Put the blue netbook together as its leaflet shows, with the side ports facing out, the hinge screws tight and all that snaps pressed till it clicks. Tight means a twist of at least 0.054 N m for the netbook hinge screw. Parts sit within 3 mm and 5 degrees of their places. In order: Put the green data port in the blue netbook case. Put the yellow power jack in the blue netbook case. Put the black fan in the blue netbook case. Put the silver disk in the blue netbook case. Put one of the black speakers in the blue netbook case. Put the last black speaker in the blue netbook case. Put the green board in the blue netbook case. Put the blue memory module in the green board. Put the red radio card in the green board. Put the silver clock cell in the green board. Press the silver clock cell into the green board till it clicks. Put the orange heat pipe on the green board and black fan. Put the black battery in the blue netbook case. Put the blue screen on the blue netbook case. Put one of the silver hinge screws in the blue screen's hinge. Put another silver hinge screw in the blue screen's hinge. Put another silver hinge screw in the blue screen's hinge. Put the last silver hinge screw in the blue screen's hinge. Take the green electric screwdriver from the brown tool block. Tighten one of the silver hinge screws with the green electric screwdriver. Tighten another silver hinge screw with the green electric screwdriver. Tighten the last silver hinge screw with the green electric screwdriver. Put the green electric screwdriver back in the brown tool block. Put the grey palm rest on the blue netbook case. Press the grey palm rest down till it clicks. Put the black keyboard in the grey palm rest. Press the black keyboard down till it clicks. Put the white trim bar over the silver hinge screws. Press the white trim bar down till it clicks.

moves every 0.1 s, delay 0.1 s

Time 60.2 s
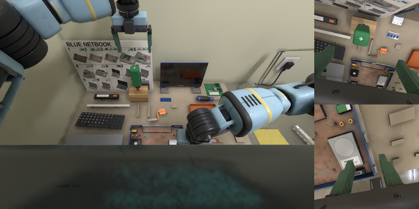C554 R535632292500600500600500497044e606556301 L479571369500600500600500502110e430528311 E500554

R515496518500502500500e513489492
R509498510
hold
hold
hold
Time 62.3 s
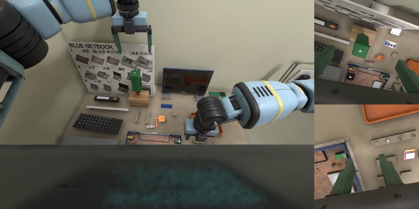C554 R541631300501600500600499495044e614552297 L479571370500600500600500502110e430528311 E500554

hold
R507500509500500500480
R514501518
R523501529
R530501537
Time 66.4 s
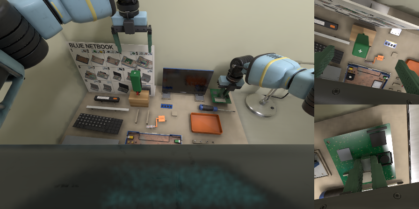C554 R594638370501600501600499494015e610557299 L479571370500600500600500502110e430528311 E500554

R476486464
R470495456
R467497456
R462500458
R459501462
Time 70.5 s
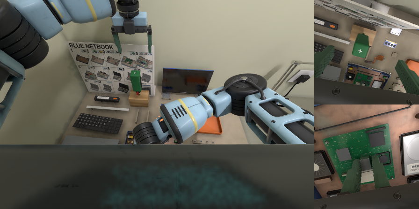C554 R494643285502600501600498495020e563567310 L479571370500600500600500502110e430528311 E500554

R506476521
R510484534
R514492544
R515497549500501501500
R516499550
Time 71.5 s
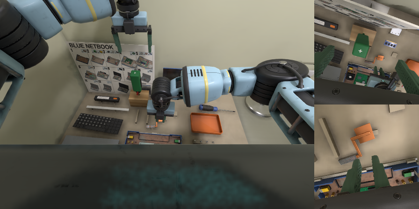C554 R506633326501600501600499493020e578557312 L479571370500600500600500502110e430528311 E500554

R516500548
R514500545
R512500539500501500500
R509500529
R506500519
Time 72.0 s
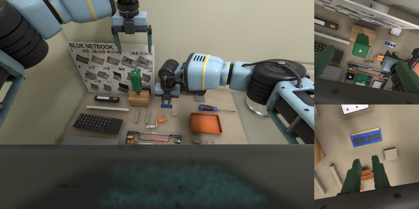C554 R513633350501600500600499493020e576557312 L479571370500600500600500502110e430528311 E500554

R503500509
hold
R500500500
hold
R500501500500500500540
R500507500500500500540
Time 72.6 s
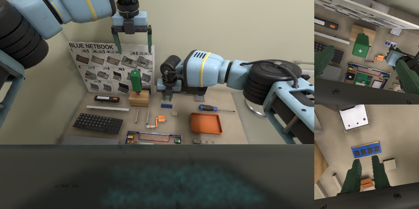C554 R514633355501600500600499492020e575557312 L479571370500600500600500502110e430528311 E500554

R500514500500500500540
R500518500500500499535
R500518500
R500519500
R500519500
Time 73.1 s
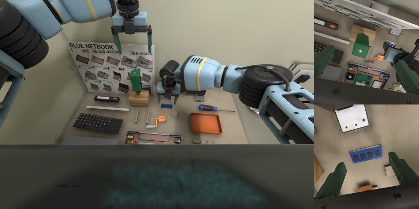C554 R514640355502600500600498492076e572561311 L479571370500600500600500502110e430528311 E500554

R501517500500499500500
R501514500
R500508500
hold
hold
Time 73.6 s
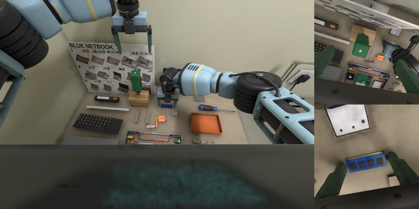C554 R514648355501600500600499493076e570566310 L479571370500600500600500502110e430528311 E500554

R500500500
R500500500500500500460
R500500500500500500460
R500500500500500500460
R500500500500500500490
R500499500500500500490
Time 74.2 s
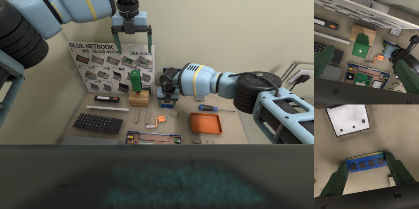C554 R514648355501600500600499493066e570566310 L479571370500600500600500502110e430528311 E500554

R500493500500500500490
R500484500
R499472498
R497465493e511477504
R491472476e513480503
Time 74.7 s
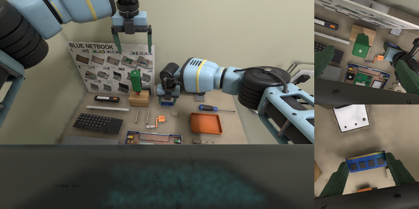C554 R514639355501600501600499493066e572562311 L479571370500600500600500502110e430528311 E500554

R486487459e513489501
R484496450e509496499
R483498449e505497499
R483499449
R483502448
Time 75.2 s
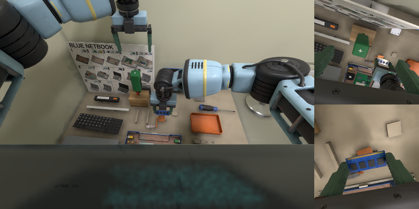C554 R507633332501600501600499493066e578556312 L479571370500600501600500502110e430527311 E500554

R483500449500499500500
R483500449
R483500448
R483500448
R483501448
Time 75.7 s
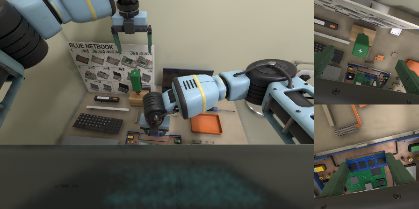C554 R499634304501600501600499494066e573558312 L479571370500600500600500502110e430528311 E500554

R483502449
R484505452
R486508458499499501500
R492511473
R496512487
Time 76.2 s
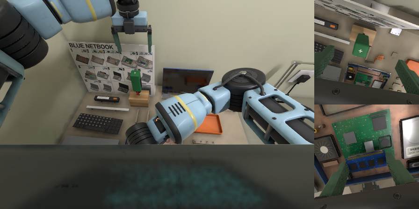C554 R491636279501600501600499495066e560564311 L479571370500600500600500502110e430528311 E500554

R499508496
R500504499
hold
hold
R499506500500500499500
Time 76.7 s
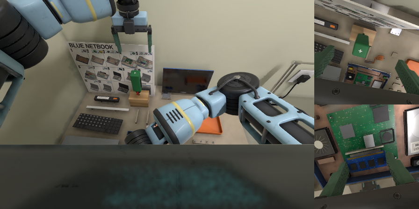C554 R491639277501600501600500495066e558567310 L479571370500600500600500502110e430528311 E500554

R499511499
R499513499
R500510500
R500508500
R500507500
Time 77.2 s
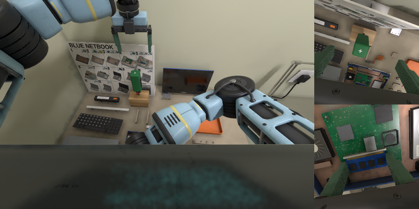C554 R490644277501600501600499495066e557569309 L479571370500600500600500502110e430528311 E500554

hold
hold
R500503500
R500501500
R500500500
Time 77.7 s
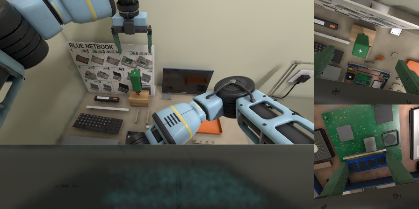C554 R490644277501600501600499495066e557569309 L479571370500600500600500502110e430528311 E500554

hold
hold
hold
R500500500500500500514
R500500500500500500506
hold
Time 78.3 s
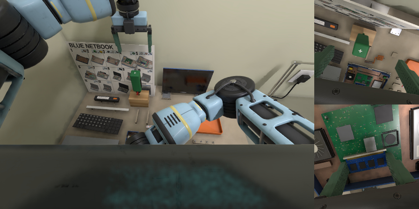C554 R490644277501600501600499495073e557569309 L479571370500600500600500502110e430528311 E500554

hold
R500499500
R500492500
R501483501
R510478506
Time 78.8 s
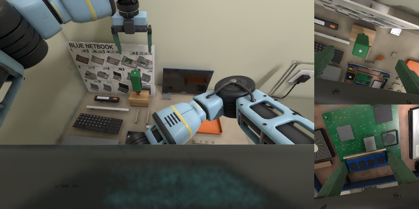C554 R490643277501600501600499495072e557569309 L479571370500600500600500502110e430528311 E500554

R521477513
R533483521
R540490527
R543495529500499500500
R543496528
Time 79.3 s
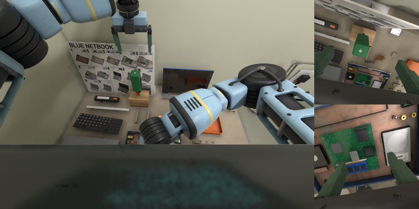C554 R503633285501600501600499495072e573560312 L479571370500600500600500502110e430528311 E500554

R541496526
R537496523
R527497517e527488492
R518498512500499500500
R508499506
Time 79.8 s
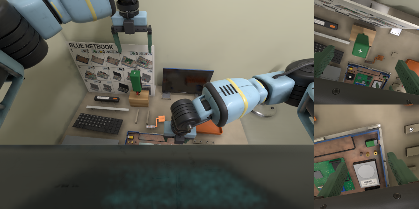C554 R522631298501600500600499496072e595553307 L479571370500600500600500502110e430528311 E500554

hold
hold
B499500499
B491501496
B476503489
B460505482
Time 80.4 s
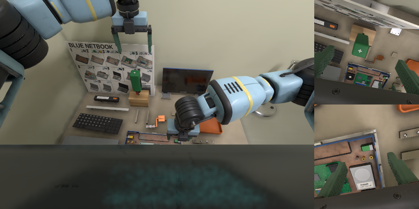C554 R525631299501600500600499496072e597552306 L479571370500600500600500502110e430528310 E500554

B451506478
B450506478
B458505481
B472503487
B489501495
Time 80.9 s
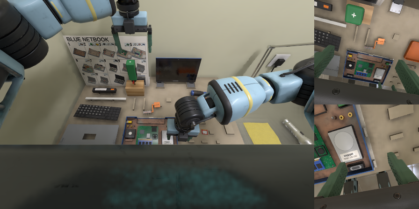C553 R525631300501600501600499496072e597552308 L479570370500600501600500501110e430528312 E500554

hold
hold
hold
hold
hold
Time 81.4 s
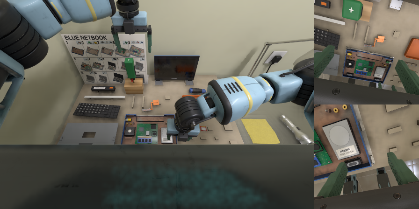C554 R525631299501600500600499496072e597552306 L479571370500600500600500502110e430528310 E500554

hold
hold
R509501506500500500466
R520502511
R533503518
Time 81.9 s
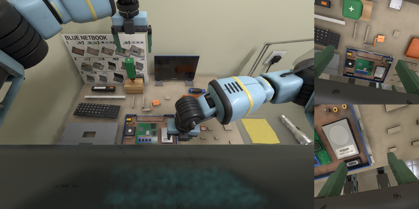C554 R526631300501600500600499496066e599552306 L479571370500600500600500502110e430528310 E500554

R543504523
R548505526500501500500
R549506527
R547507525e527494478
R543509523
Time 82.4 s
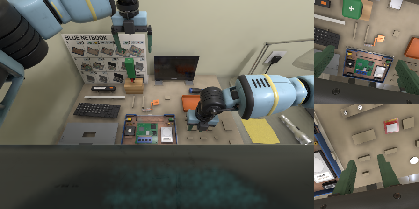C554 R547633313500600500600500496038e617549296 L479571370500600500600500502110e430528311 E500554

R529511515
R517513506
R506507502
R502502501
hold
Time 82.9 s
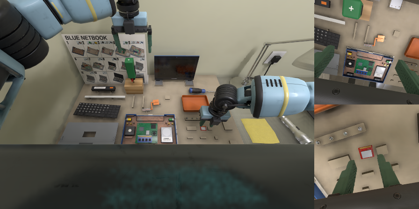C554 R561638320500600500600500496038e623550290 L479571370500600500600500502110e430528311 E500554

hold
R499502492500501500471
R499504484
R499511483
R499517488
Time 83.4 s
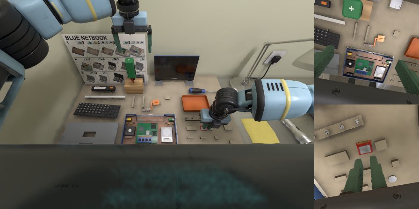C554 R561640316500600500600500495009e624550289 L479571370500600500600500502110e430528311 E500554

R500520494
R500519499
R500512504
R501505508
R501501511
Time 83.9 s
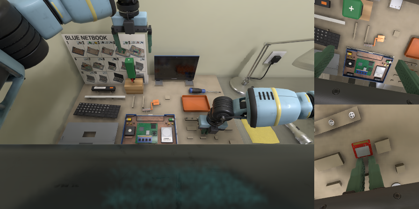C554 R561648315500600500600500495009e623555289 L479571370500600500600500502110e430528311 E500554

R501501512
R500500512 L500500500
R500500511
hold
R501500502
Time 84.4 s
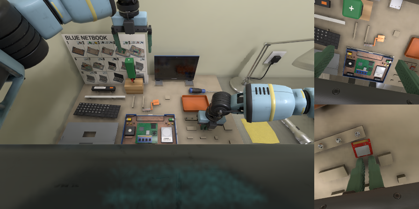C554 R561648321500600500600500495009e621555291 L479571370500600500600500502110e430528311 E500554

hold
R500500500
R500499500500501499529
R500492499e500493502
R499484499500500500500
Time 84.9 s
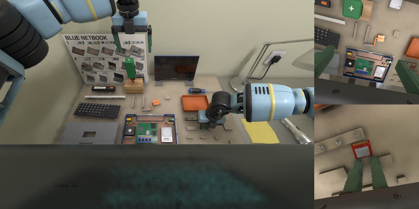C554 R561648321501600500600499494022e621555291 L479571370500600500600500502110e430528311 E500554

R504474504
R508468509
R503483512
R500498515
R499502510
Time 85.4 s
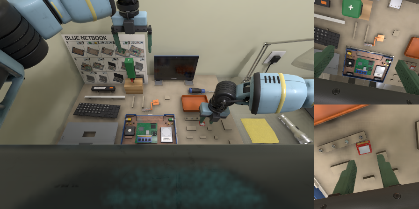C554 R561638325500600500600500494038e622549291 L479571370500600500600500502110e430528311 E500554

R500501503
R501500500
hold
R500501500
R500506500
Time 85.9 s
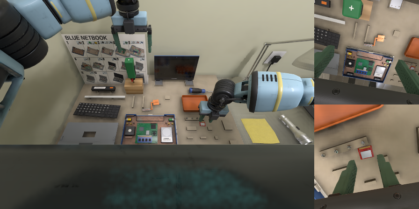C554 R561638326501600500600499494038e621550292 L479571370500600500600500502110e430528311 E500554

R500512500
R501518500500499500500
R501520501
R500517501
R500511500
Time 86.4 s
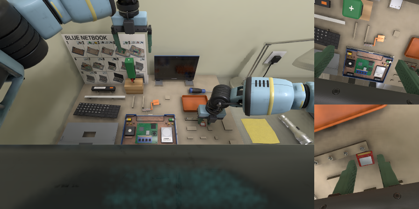C554 R561646326501600500600499495038e620553292 L479571370500600500600500502110e430528311 E500554

R500506500
R500502500
hold
hold
R500500500500500500462
hold
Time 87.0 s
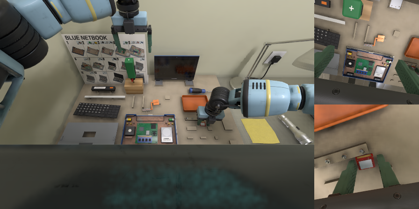C554 R561648326501600500600499495038e619555293 L479571370500600500600500502110e430528311 E500554

hold
hold
R500496500
R500490500
R500479501e504487499
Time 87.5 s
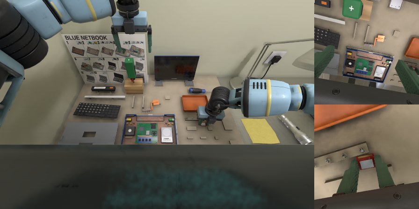C554 R561647326501600500600499495029e619555293 L479571370500600500600500502110e430528311 E500554

R499469500e506481497
R487469499500499500500
R467478498500498500500
R453491495499498500500
R449496496
